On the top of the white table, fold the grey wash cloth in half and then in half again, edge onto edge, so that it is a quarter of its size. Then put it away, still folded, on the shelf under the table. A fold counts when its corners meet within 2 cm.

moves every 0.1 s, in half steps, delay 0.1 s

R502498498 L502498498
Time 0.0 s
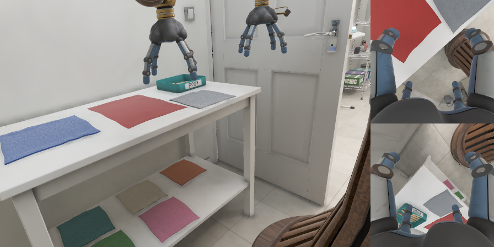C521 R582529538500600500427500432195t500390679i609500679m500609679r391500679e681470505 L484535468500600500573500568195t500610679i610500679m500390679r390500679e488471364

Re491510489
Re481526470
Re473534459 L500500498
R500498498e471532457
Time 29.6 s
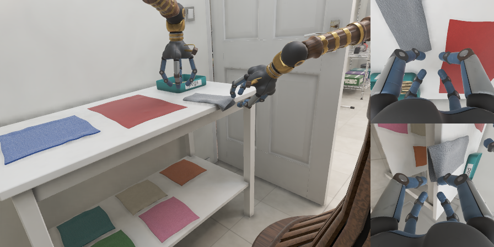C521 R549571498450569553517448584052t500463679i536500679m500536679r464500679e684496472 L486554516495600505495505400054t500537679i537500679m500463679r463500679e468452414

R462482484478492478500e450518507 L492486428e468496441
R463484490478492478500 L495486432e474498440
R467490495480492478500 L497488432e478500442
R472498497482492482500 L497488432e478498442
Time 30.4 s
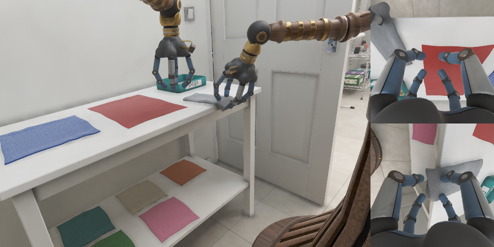C521 R538572495466589530498467594063t500458679i541500679m500541679r459500679e666503470 L483549487495600506495506400054t500537679i537500679m500463679r463500679e458451389

R504514500521500524500 L497494432e488494443
R506512501525500527500 L497498432e492494443
R502512502525500529500i501500500m499501500 L497500432e494494442
R502512500525500531500 L495504434
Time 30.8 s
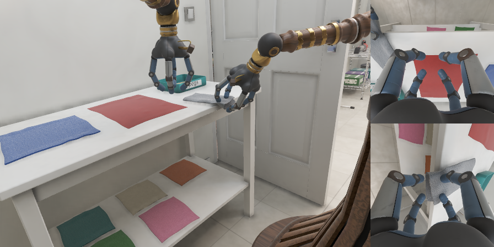C521 R537575496450574544506452588063t500458679i541500679m501541678r458500679e674500472 L482548470495600506495506400054t500537679i537500679m500463679r463500679e455449371

R502510498523498530500t500503500i498500501m499498501r503500500 L495506434498500498500
R502500498514498519500t500502499i497500499m500497499r504500498 L497508432496500498500
R502490498t500506498i491500497m500491497r510500497 L495508432
R502490498t500504500i496500500m500496500r504500500 L495510434498500498500
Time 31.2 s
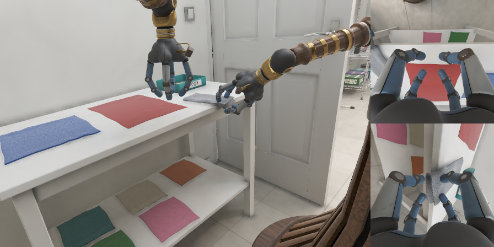C521 R537575496440562551513444582058t500461678i538500678m500539678r463500678e678499470 L481550455496600505495504400054t500537679i537500679m500463679r463500679e455448357

R502492498i497500501m500497501 L497512434
R502492500t500502501i499500502m500499502r501500502 L497512432498500498500e503486449
R500492500t500504501i495500501m500494501r504500501 L497512432496500498500
R500494502t500504500m500495500r505500500 L495512434
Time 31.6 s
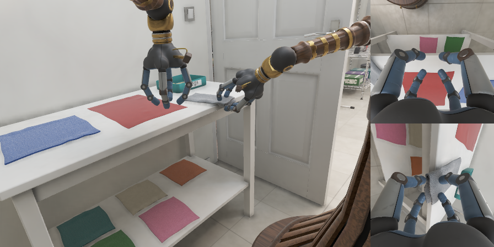C521 R537574496440562551513444582051t500465679i536500679m500536679r465500679e678499470 L480553442497600504495504400054t500537679i537500679m500463679r463500679e456446347

R500496502t500507500i493500500m500493500r506500500 L497512434
R500496502i494500500m500494500r506500500 L497512434498498498500
R500494502t500507500i492500500m500492500r507500500 L497512436
R500494502 L497512434498500498500
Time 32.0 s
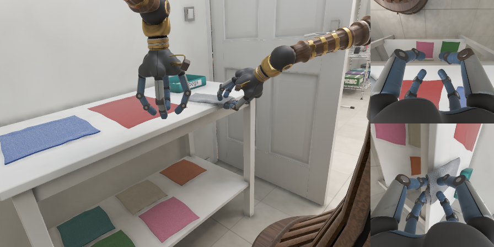C521 R536573496440562551513444582037t500472679i529500679m500528679r471500679e678499470 L478556427498600503495502400054t500537679i537500679m500463679r463500679e458444334

R500494502t500505500i494500499m500494499r506500499 L497512434
R500496502t500505500i494500499m500494499r506500499 L495512434498500498500
R502498500t500505500i494500500m500495500r505500500 L497512434
R507498487500506500500t500505500i495500500m500495500r505500500 L497512434498500498500
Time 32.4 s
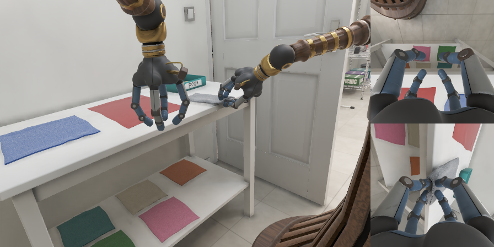C521 R536572497440562551513444582024t500478679i522500679m500521679r478500679e678499470 L477559412499600501495501400054t500537679i537500679m500463679r463500679e461440322

R511496475500510500500t500505500i495500500m500495500r505500500 L498510440
R511496469500510500500t500505500i494500500m500494500r505500500e491504493 L498506462498500500500
R513496468500512500500t500506500i494500500m500494500r506500500
R513496468500512500500t500506499i493500499m500493499r506500499 L502498500
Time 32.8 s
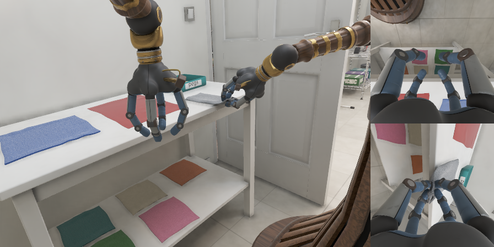C521 R538571491443562555518444581016t500482680i518500680m500518680r482500680e677500469 L476561402500600501495501400054t500537679i537500679m500463679r463500679e465436314

R511496473500510500500t500508499i491500498m500491498r507500499
R508498483500506500500i495499498m500491498r508501499
Rt500503498m499496498r506501498
Rt500511494i484498492m499485492r514501493
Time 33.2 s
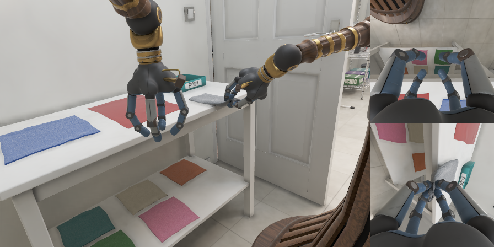C521 R540571487447562558523444580011t500485682i517502682m501516682r484499682e676501466 L476561402500600500495500400054t500537679i537500679m500463679r463500679e464436314

Rt500517490i475498486m499476486r522501486
Rt500522488i469498482m499470482r528501482
Rr527501483
L504498502
hold
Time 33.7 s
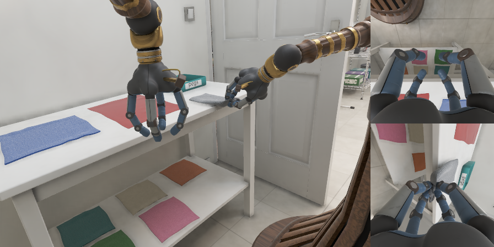C521 R540571487447562558523444580008t500486680i512504680m502513681r486499680e675501466 L476561402500600500495500400054t500537679i537500679m500463679r463500679e464436314

hold
L502500502
hold
L502498500
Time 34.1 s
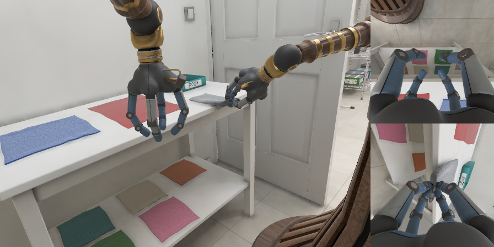C521 R540571487447562558523444580008t500486681i512504680m502514681r486499680e675501466 L476561402500600500495500400054t500537679i537500679m500463679r463500679e464437314

R499486506493502495500
R492462515484502484500
R482444524476500478500
R475442531471502477500e451516489
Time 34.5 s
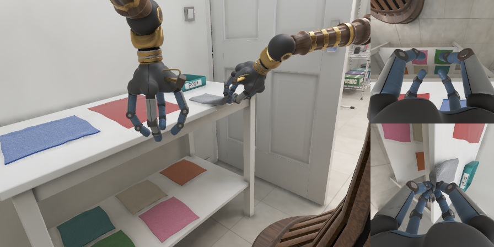C521 R538566489453570553519449584008t500486681i512504680m501513681r486499681e674501466 L476561402500600500495500400054t500537679i537500679m500463679r463500679e464437314

R468446540471502475500e426522482
R461452546473502475500i474496483m499473483e400524470
R457462553473502477500e384520466
R457474553476504478500e372514465
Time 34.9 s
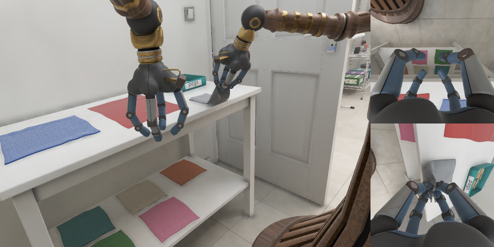C521 R531556498468587537512465593008t500486681i512504680m501513681r485498681e660505462 L476561402500600500495500400054t500537679i537500679m500463679r463500679e464437314

R457486553476504480500
R457498553478502482500
R458508555482502484500
R458518555486504485500
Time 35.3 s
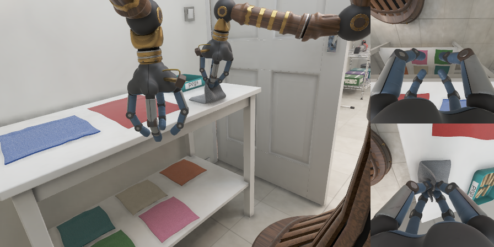C521 R521554509482596521510480598008t500485681i512504680m501513680r485498681e632507454 L476561402500600500495500400054t500537679i537500679m500463679r463500679e464437314

R461526550487504487500
R474530537491502493500
R484532524496502496500
R491536513498502498500
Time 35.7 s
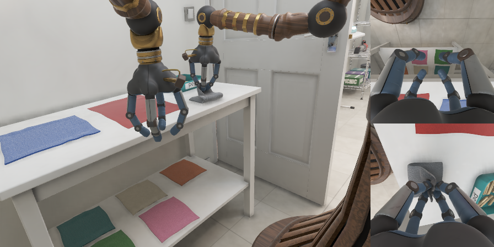C521 R513561518490599512510489599007t500485681i512503680m501512680r485498681e608502452 L476561402500600500495500400054t500537679i537500679m500463679r463500679e464437314

R495532509500502498500t500520488i475497484m499475484r527502483
R499518506t500513491i485497489m499484489r518502488
R498502504500500500500t500507495i493497495m499493495r509502494
R498498504t500497498i506497499m499506499r497502498
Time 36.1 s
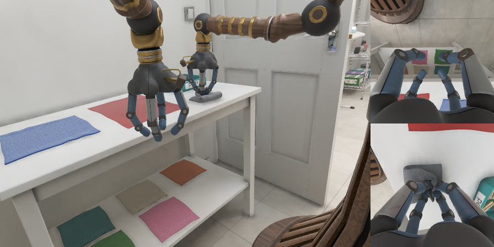C521 R511566520492599511511490599008t500485680i512503679m501513680r485498680e603500453 L476561402500600500495500400054t500537679i537500679m500463679r463500679e464437314

R499498506t500501498i503496500m499502499r501502498
R500496504t500496498i508495500m498507499r496503498
R500496504t500498499i505496500m498504500r498503499
R498498504t500492499i511496500m498510500r492502499
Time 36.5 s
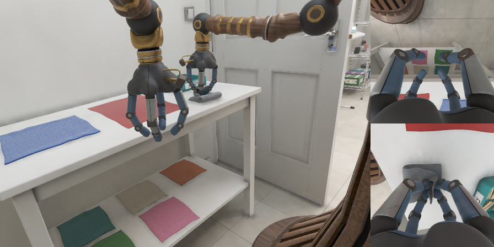C521 R511566521492599511511490599016t500482679i517501679m501518679r482499679e602500454 L476561402500600500495500400054t500537679i537500679m500463679r463500679e464437314

Rt500495499i508497500m499507500r495501499
R500498502t500490500i512498500m499509500r491500500
R498496504t500495500i504501500m500503500r495500501
Rt500492501i506502500m500507500r492499501
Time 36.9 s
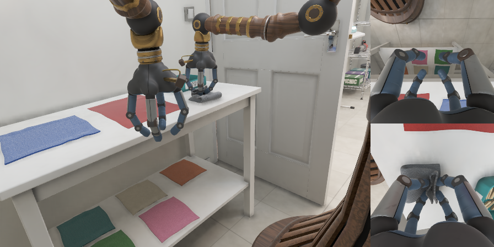C521 R510566522492599511511490599033t500473678i528498678m499526678r475501678e601500454 L476561402500600500495500400054t500537679i537500679m500463679r463500679e464437314

R500492502t500496501m501504501
R499474506t500492500i508501500m501509500r490500500
R498454504t500490500i510501500m501511500r489500500
R505442493500498500500t500492500m500509500e491496493
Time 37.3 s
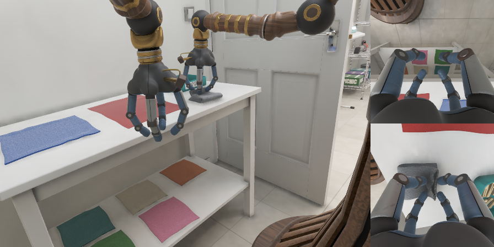C521 R509562523491599511511490599047t500466679i534500678m500533679r467500678e600499454 L476561402500600500495500400054t500537679i537500679m500463679r463500679e464437314

R516436484500496500500e501500488
R525432473500496500500
R529438471
R520464482500498498500
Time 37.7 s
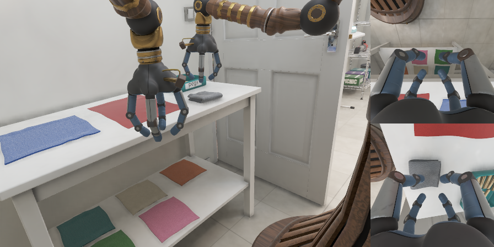C521 R513547519490599511508490599061t500459679i540500678m500540679r460500678e602500452 L476561402500600500495500400054t500537679i537500679m500463679r463500679e464437314

hold
hold
hold
R518530480500502500500
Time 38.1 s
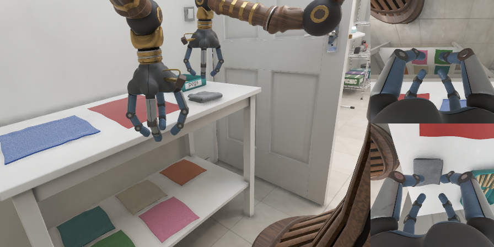C521 R514545517491599511507490599061t500459679i540500678m500540679r460500678e604500452 L476561402500600500495500400054t500537679i537500679m500463679r463500679e464437314

R534560460500504502500
R539572456
R536568460500502502500
R525556473500502502500
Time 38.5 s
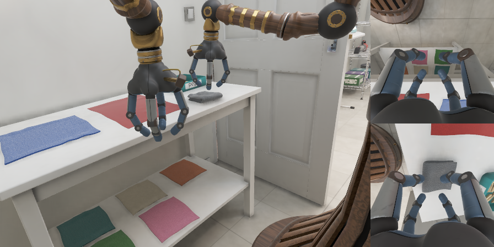C521 R520558510491599512510489599061t500459679i540500678m500540679r460500678e615504452 L476561402500600500495500400054t500537679i537500679m500463679r463500679e464437314

R513544487
R504536496
R504530498
R515518488498498500500
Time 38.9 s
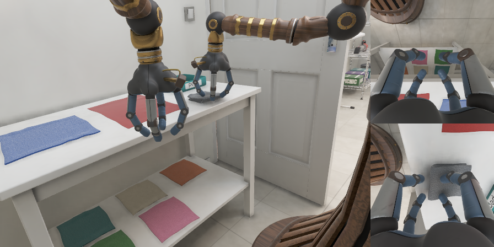C521 R522568507491599512511489599061t500459679i540500678m500540679r460500678e622505452 L476561402500600500495500400054t500537679i537500679m500463679r463500679e464437314

R524504479500494502500
R529500475500492502500i500499501
R531502475500494502500m499500500
R531506471511496509500
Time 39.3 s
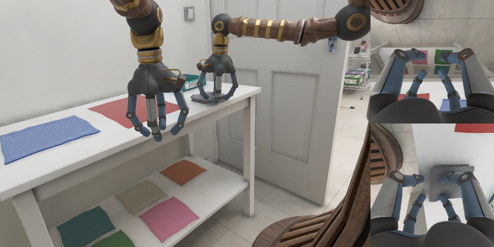C521 R527569502489599512506488599062t500459679i541501679m501541679r460500678e632507454 L476561402500600500495500400054t500537679i537500679m500463679r463500679e464437314

R533510468520498518500i499498500
R533512468524500522500
R529512471525500524500e599490540
R525512475525500525500
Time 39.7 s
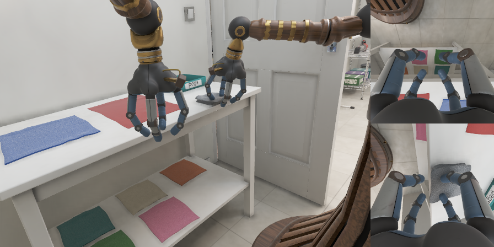C521 R532570496476593527509474596062t500459679i541501679m501541679r460500678e649507459 L476561402500600500495500400054t500537679i537500679m500463679r463500679e464437314

R522512480525500525500m498499499
R516512484527498523500
R511510489527498523500
R507510493527500525500i498498499m498499500
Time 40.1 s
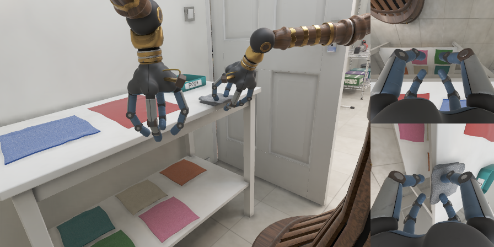C521 R535573493458578546516456588062t500459679i541500679m500541678r460500678e668503466 L476561402500600500495500400054t500537679i537500679m500463679r463500679e464437314

R504508498527500525500t500503500i496499499m499498500r502500500e523492510
R500500500527498525500t500502500m500499500
R498494502525498524500t500505498i492500497m500494498r507500498
R500492502516498514500t500504500i496500500m500497500r503500500
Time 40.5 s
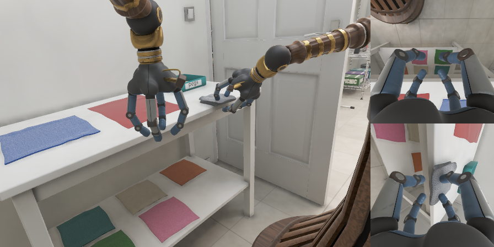C521 R535572494446559560525443578057t500462678i537500678m500539678r462500678e672502467 L476561402500600500495500400054t500537679i537500679m500463679r463500679e464437314

R500492500i497500501m500494501r504500501
R500492502t500502501i499500501m500498501
R500494502t500504501i496500501m500495501r506500501
R500496502t500504500i495500500m500495500
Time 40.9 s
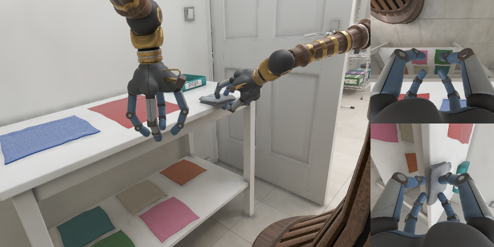C521 R534571494444556561525442577050t500466679i535500679m500535679r465500679e672502467 L476561402500600500495500400054t500537679i537500679m500463679r463500679e464437314

R500494504t500505500r506500499
Rt500505500i495500500m500495500r505500500
Rt500504499i495500498m500495498r506500498
R502500500t500507496i489500495m500489495r511500495
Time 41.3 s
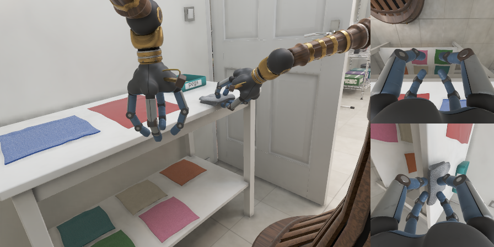C521 R534570494444556561525442577038t500471679i529500679m500530679r471500679e672502467 L476561402500600500495500400054t500537679i537500679m500463679r463500679e464437314

Rt500511495i484500493m500484493r516500493
Rt500509496m500487494r513500494
R511496489498500498500i491500496m500491496
R529490471493500495500
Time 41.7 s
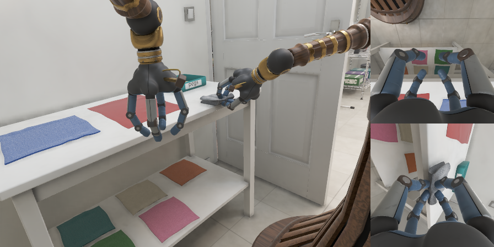C521 R535570493444557560525442578023t500478676i520501675m501521675r481499675e673501467 L476561402500600500495500400054t500537679i537500679m500463679r463500679e464437314

R545488453491500491500e525490511
R556492440487502489500r507501497e528488513
R563498433482502486500e529488509
R565500429482500484500e527490505
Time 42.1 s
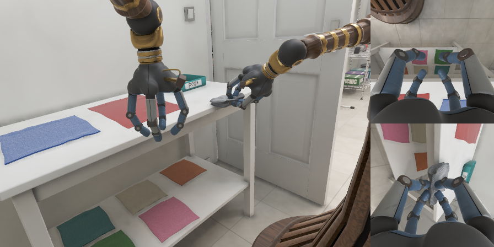C521 R545569483449565556521447582022t500478676i520501675m501520675r481499675e678499469 L476561402500600500495500400054t500537679i537500679m500463679r463500679e464437314

R550502444487500487500i493499497m499493497e519492504
R525500473t500504499
hold
Ri494499498r507502497
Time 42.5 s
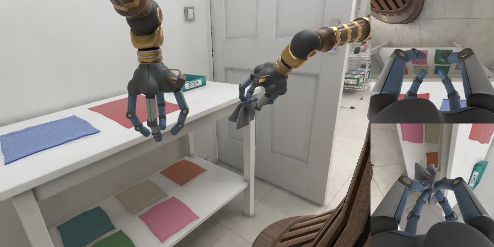C521 R553569473454573550518452586019t500480676i518502674m502519675r482498675e683497471 L476561402500600500495500400054t500537679i537500679m500463679r463500679e464437314

R500500500500500498500m498493497
Rt500504498r508502496
R502498500i494498497m499492496
Ri493498497
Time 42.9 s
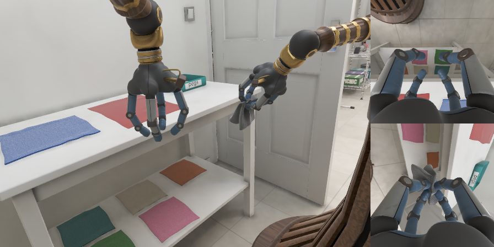C521 R553570473454573550517452586019t500481676i518502675m501519675r482498676e682498470 L476561402500600500495500400054t500537679i537500679m500463679r463500679e464437314

hold
Rr508502496
hold
hold
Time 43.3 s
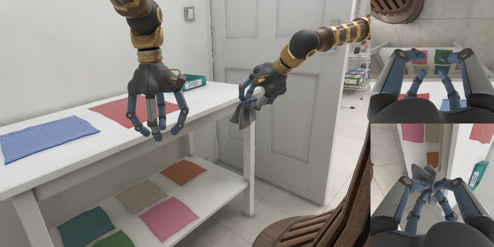C521 R553570473454573550517452586019t500481676i517502675m502519675r482498676e682498470 L476561402500600500495500400054t500537679i537500679m500463679r463500679e464437314

hold
hold
hold
hold
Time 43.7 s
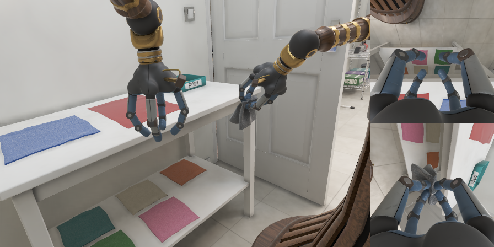C521 R553570473454573550517452586019t500481676i517502675m502519675r483498676e682498470 L476561402500600500495500400054t500537679i537500679m500463679r463500679e464437314

hold
hold
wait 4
R504500500 L504500500
R504506500e500508500 L504506500e494504505
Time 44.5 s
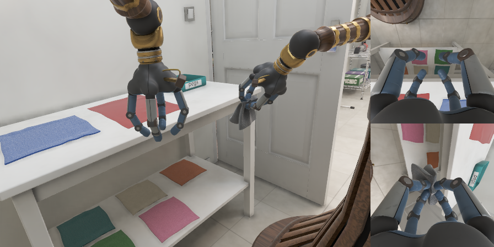C521 R553570473454573550517452586019t500481676i517502675m502519675r483498676e682498470 L476561402500600500495500400054t500537679i537500679m500463679r463500679e464437314

R502514500e500518500 L502514500e494512505
R502522500e500526500 L502520500e498522502
R502528500e500532500 L502528500e500530500
R502536500e500538500 L502536500e500538500
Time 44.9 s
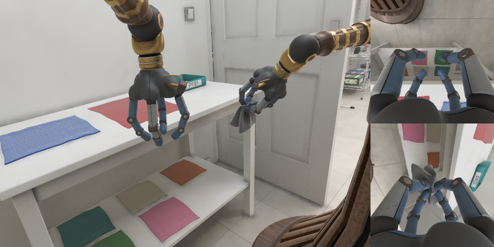C521 R553574473454574550517452586019t500481676i517502675m502519675r483498676e682501470 L476565402500600500495500400054t500537679i537500679m500463679r463500679e464439315

R502544500e498542498 L502542500e500544502
R502550500e498542498 L502548500e500548504
R502548500e498542498 L502546500e500546504
R502544500e500540500 L502542500e500544502
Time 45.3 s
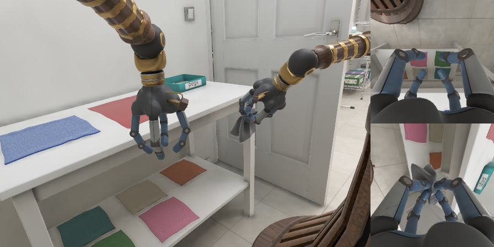C521 R553585473454573550517452586019t500481676i517502675m502519675r483498676e682512470 L476577402500600500495500400054t500537679i537500679m500463679r463500679e464451315

R502540500e500540500 L502540500e500542502
R502538500e500540500 L502538500e500540502
R502536500e500540500 L502536500e498538500
R504538500e500540500 L502538500e500540500
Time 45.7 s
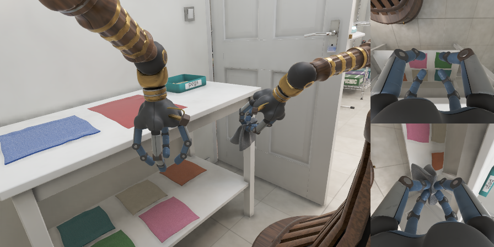C521 R553594473454573550517452586019t500481676i517502675m502519675r483498676e682519470 L476585402500600500495500400054t500537679i537500679m500463679r463500679e464458315

R504538502e502540500 L502536500e500540500
R502540502e500540500 L502538500e500540502
R502538500e498540500 L502538500e498540502
R502536498e500540500 L504536500e498540500
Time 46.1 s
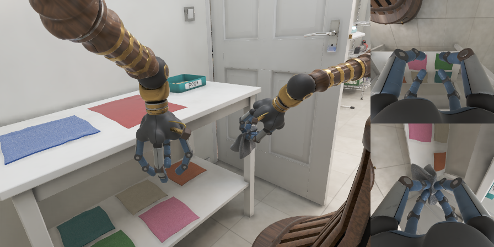C521 R553604473454573550517452586019t500481676i517502675m502519675r483498676e682530470 L476595402500600500495500400054t500537679i537500679m500463679r463500679e464469315

R502538500e500540500 L502538500e500540500
R502540500e500540500 L502538500e500540502
R502538500e500540500 L502536500e498540500
R502538500e500542500 L502538500e500540500
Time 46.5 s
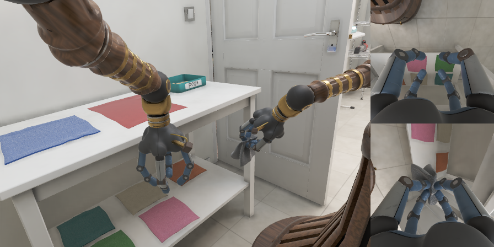C521 R553612473454573550517452586019t500481676i517502675m502519675r483498676e682539470 L476604402500600500495500400054t500537679i537500679m500463679r463500679e464478315

R502540500e500542500 L502540500e500542502
R502542500e500542498 L502540500e500542502
R502542500e500540500 L502540500e500542502
R502536500e500540500 L502536500e500540500
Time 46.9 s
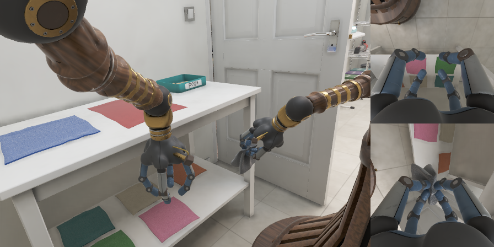C521 R553621473454573550517452586019t500481676i517502675m502519675r483498676e682546470 L476612402500600500495500400054t500537679i537500679m500463679r463500679e464485315

R502536500e500540500 L502538500e500540500
R502538500e500540500 L502536500e498540502
R502540500e500540500 L502536500e498540502
R500540500e500540500 L502538500e500540502
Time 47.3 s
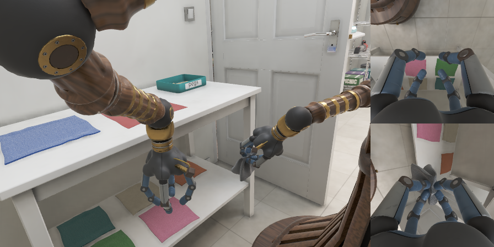C521 R553629473454573550517452586019t500481676i517502675m502519675r483498676e682555470 L476621402500600500495500400054t500537679i537500679m500463679r463500679e464494315

R500538500e500540500 L502540500e500542502
R502536500e500540500 L502538500e500540500
R502536500e502540500 L502534500e498538500
R502532500e502540502 L502528500e498536500
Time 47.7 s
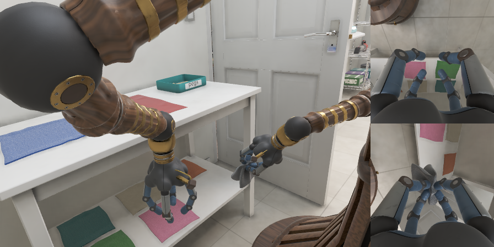C521 R553638473454573550517452586019t500481676i517502675m502519675r483498676e682564470 L477630402500600500495500400054t500537679i537500679m500463679r463500679e464503315

R502524500e502534502 L502522500e498530498
R502514500e500520502 L502514500e498520500
R502506500e500508500 L502506500
hold
